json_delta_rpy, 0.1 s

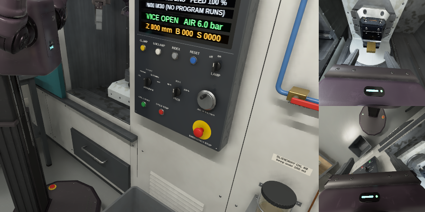R 322 -2 1339, -7 1 -100, -18 98 2, 110. L 496 632 1247, 33 33 -89, -70 71 0, 77. Camera 464 -994 1474, 11 89 -45, 99 -10 5

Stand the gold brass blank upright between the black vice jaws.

{"done": true}
